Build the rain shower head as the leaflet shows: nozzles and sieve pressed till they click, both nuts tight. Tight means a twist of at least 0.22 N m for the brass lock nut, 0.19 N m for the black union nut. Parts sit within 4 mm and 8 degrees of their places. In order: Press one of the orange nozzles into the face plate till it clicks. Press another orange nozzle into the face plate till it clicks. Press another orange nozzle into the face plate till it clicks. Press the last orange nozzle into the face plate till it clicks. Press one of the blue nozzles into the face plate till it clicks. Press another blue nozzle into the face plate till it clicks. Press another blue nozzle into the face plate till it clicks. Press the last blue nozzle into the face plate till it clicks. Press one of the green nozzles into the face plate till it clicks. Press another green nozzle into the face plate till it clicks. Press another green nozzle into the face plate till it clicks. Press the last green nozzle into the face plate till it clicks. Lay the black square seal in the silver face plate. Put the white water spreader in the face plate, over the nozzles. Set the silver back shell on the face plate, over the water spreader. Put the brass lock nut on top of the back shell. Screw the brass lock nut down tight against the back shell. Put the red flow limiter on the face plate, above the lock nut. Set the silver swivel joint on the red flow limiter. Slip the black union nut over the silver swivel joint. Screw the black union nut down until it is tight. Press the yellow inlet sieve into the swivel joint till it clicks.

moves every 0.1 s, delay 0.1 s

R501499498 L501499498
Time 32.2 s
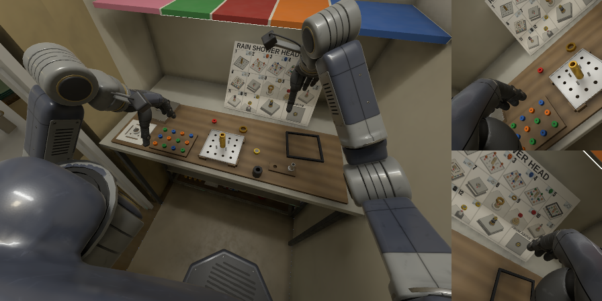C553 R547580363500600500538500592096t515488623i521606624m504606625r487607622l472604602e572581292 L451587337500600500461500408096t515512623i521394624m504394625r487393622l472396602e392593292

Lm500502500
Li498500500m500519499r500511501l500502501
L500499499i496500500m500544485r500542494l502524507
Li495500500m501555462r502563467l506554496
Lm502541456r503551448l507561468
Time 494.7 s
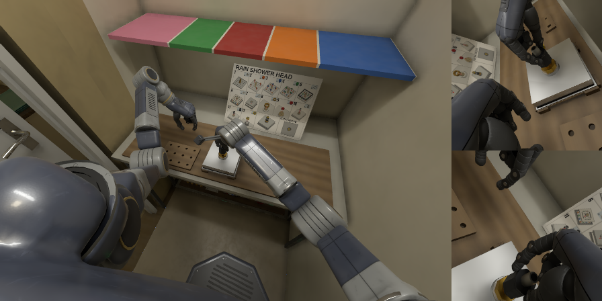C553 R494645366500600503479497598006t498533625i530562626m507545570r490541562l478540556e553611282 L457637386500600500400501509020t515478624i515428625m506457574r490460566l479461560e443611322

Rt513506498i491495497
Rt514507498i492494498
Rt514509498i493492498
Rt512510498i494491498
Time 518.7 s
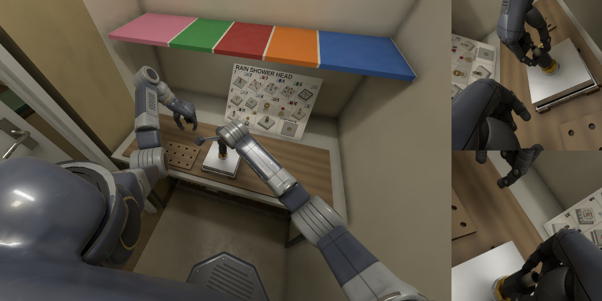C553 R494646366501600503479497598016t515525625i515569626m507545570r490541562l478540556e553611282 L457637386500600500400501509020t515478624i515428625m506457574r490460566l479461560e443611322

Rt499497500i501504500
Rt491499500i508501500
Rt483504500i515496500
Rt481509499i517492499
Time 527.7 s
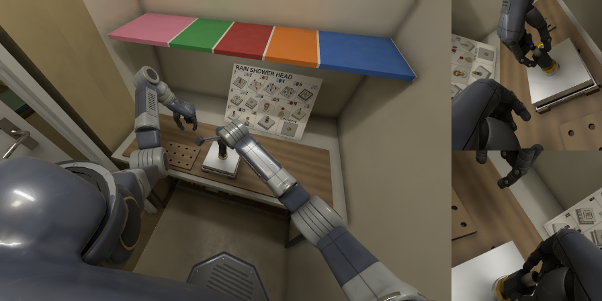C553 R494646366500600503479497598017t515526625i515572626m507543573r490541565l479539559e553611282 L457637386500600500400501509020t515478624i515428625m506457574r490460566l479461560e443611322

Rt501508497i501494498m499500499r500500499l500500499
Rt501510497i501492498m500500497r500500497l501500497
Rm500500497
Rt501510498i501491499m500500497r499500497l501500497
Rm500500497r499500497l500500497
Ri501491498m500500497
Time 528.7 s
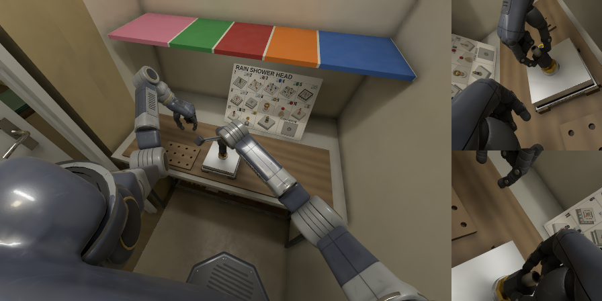C553 R494646366500600503479497598016t515526624i515570625m507544566r490541558l479540553e553611282 L457637386500600500400501509020t515478624i515428625m506457574r490460566l479461560e443611322

hold
hold
Rm500501499r500501499l500501499
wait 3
Rt500504499i500496499m500500501r500500501l500500501
Rt500496500i500504500m500500502r500499502l500499502
Rt498495500i502504500m500499503r500499503
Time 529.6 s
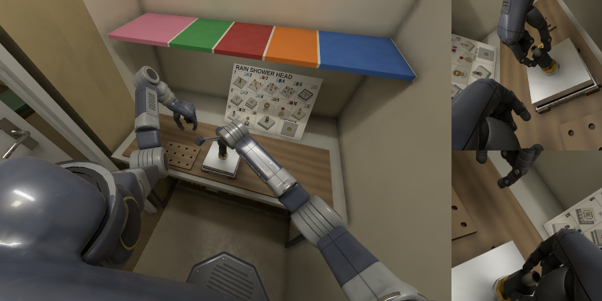C553 R494646366500600503479497598017t515526625i515570625m507545563r490543556l478541551e553611282 L457637386500600500400501509020t515478624i515428625m506457574r490460566l479461560e443611322

Rt491498500i508502500m500499503l501499502
Rt485503500i515497500r500500502l501500502
Rt483508500i517493500m500500502
Rt488509500i511491500r500500501
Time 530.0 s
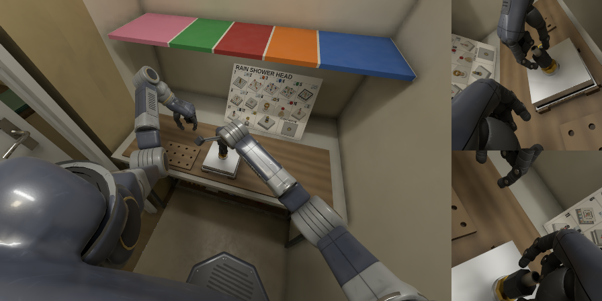C553 R494646366500600503479497598019t503524625i527572625m506543567r490542559l479540554e553611282 L457637386500600500400501509020t515478624i515428625m506457574r490460566l479461560e443611322

Rt498510499i503491499m500500502r500500501l500500501
Rt506511500i496490499
Rt508511500i493490498r500500501
Rt509507501i494494499
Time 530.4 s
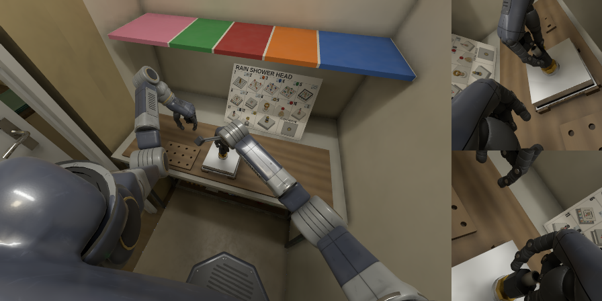C553 R494646366501600503479497598005t497532625i532561625m506543569r490542561l478540555e553611282 L457637386500600500400501509020t515478624i515428625m506457574r490460566l479461560e443611322

Rt509506500i495495498l500500501
Rt511506499i495496498m500500501
Rt512506499i494496498
Rt513506498i492497498r500499501
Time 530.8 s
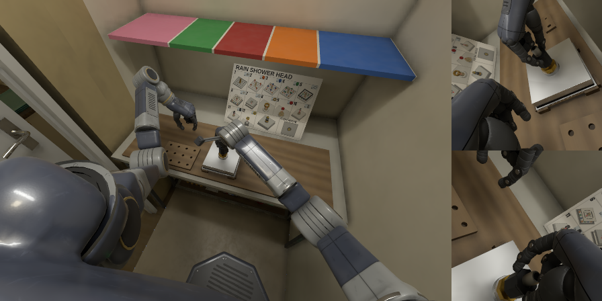C553 R494646366500600503479497598007t500531625i529563625m506543569r490542561l478540556e553611282 L457637386501600500400501509020t515478624i515428625m506457574r490460566l479461560e443611322

Rt514507498i491496498
Rt514508498i491495498
Rt513509498i493493498
Rt512510498
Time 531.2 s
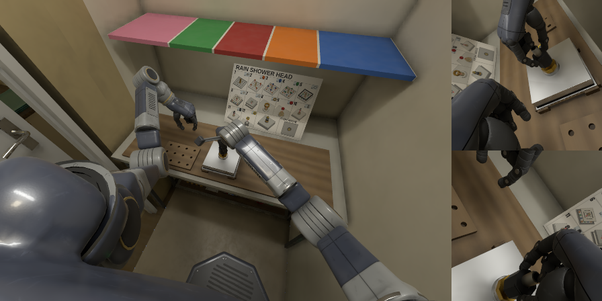C553 R494646366500600503478497598014t507527625i519568625m506544570r490541562l478540556e553611282 L457637386500600499400501509020t515478624i515428625m506457574r490460566l479461560e443611322

Rt508508498i497494499
Rt507502499i498500499
Rt507496500i498506500
Rt506496500
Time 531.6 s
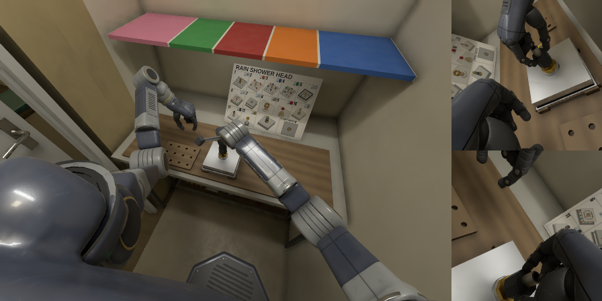C553 R494646366500600503478497598017t511525624i515570625m506544570r490541562l478540556e553611282 L457637386500600500400501509020t515478624i515428625m506457574r490460566l479461560e443611322

Ri499504500
Rt500498500i500502500
Rt499499500i501501500
Rt500499500i500499500
Ri500499500m500500501
Rt499499500i500499500m500500504r500500502l500500502
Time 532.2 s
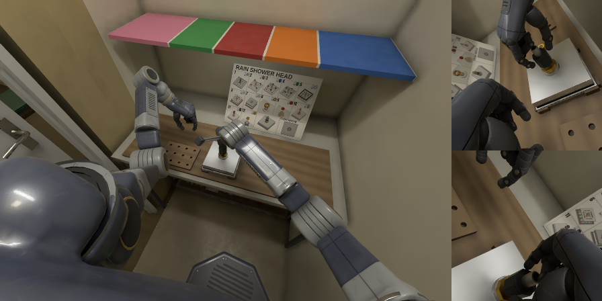C553 R494646366500600503479497598023t516521624i514575625m506543570r490541562l478540556e553611282 L457637386500600499400501509020t515478624i515428625m506457574r490460566l479461560e443611322

Rt499499500m500500504
R500499498500499500500t499496500i500502500m500500502r500500502
R501499499500497500500m500500502r500500503l501499502
R501500500500494500500
